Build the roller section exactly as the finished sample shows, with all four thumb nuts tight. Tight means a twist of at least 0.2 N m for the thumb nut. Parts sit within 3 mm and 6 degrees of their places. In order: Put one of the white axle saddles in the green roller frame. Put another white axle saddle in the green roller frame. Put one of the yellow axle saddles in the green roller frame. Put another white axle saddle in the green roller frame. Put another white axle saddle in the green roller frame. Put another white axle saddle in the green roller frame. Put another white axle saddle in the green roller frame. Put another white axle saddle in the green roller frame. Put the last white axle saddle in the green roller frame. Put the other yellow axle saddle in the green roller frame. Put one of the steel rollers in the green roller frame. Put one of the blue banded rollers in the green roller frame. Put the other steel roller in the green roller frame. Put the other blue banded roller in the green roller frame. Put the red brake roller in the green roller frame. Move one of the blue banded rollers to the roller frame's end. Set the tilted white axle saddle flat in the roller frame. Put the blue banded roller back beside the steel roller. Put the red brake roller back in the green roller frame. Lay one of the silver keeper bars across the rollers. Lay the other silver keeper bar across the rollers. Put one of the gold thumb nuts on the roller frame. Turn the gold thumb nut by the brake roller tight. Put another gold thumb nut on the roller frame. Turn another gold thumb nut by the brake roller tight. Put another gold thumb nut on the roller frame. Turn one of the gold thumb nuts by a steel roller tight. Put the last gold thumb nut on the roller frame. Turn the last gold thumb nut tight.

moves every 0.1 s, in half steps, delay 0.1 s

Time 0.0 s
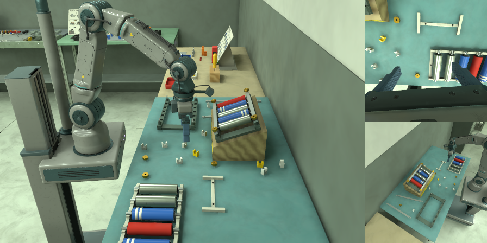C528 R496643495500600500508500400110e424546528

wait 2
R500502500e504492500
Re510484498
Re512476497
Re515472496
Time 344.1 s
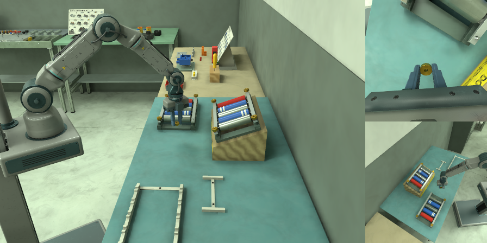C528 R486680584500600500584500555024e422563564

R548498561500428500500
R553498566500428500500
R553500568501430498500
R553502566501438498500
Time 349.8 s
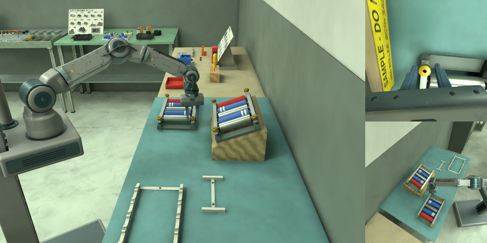C528 R503686607500600500402500478036e423593595

R499500502500378500500
R499498502500378500500
R500498500500380500500
R500498500500380500500
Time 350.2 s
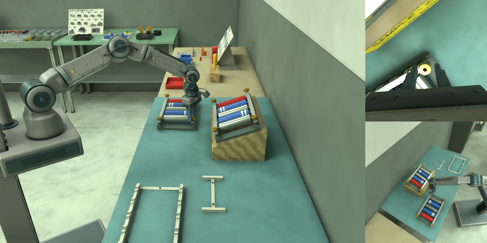C528 R503686607500600500457500410036e425591591

R500500500499378502500
R500502500500378500500
R499502502500380500500
R499500502500380500500e509496482
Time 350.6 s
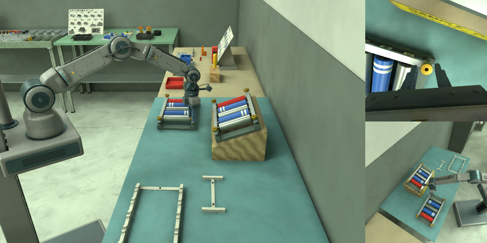C528 R504686607500600500544500410036e428589585

R500500500500378500500
R500500500500378500500
R501500498500380500500
R501498498500380500500
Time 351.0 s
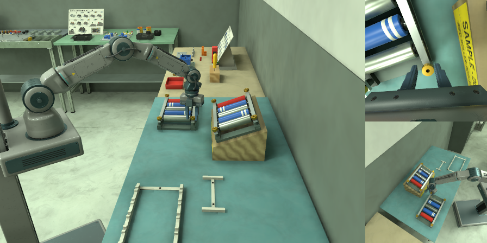C528 R504686608500600500598500478036e430588580

R500500500500386500464
R501500498500428500500
R496500498
R496500498500496500500
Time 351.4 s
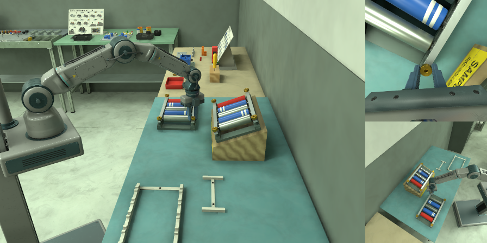C528 R504686608500600500586500551024e432587575

R496500498500508500500
R496500498500552500500
R496500500500598500500
R496500500500620500500
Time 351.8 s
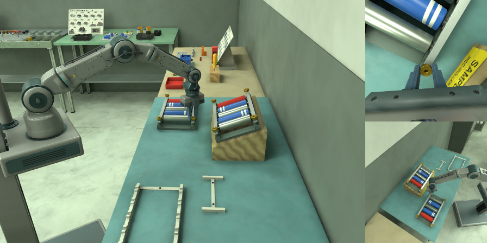C528 R504686608500600500592500539024e432587576

R495500497499624502500
R495500497499624502500e484506532
R494500499499624502500
R494500499499624502500
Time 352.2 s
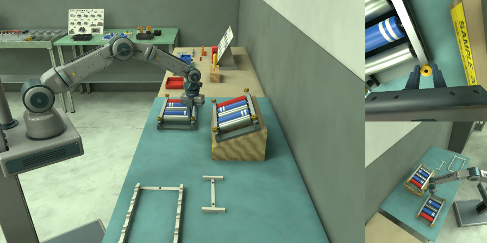C528 R504686607501600500589500455024e429588582

R494500499499624502500
R494500499500624500500
R493500501502624501500
R491500500501624503500
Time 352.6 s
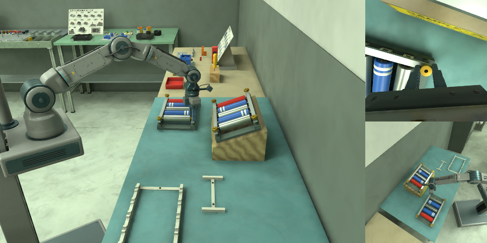C528 R504686607501600500521500402024e427589587

R490500502501624503500
R490500502501626503500e485514531
R492500503501626503500
R491500505499624502500
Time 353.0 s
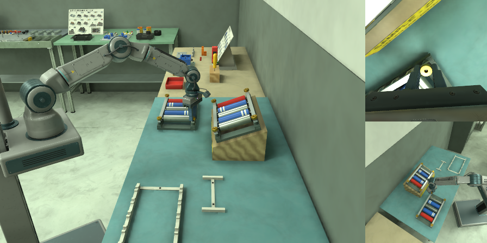C528 R504686607501600500436500423024e425592592

R491500505500624500500
R494500504502624501500
R494500504502624501500
R494500504502624501500
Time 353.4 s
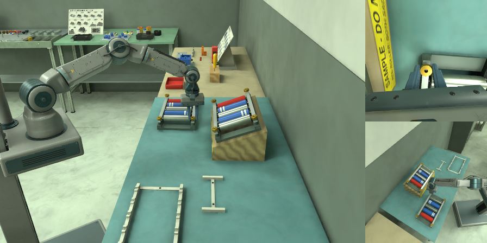C528 R504686607500600500400501502024e423595596

R496500505502616501515
R496498505500574500512
R496498503500530500500
hold
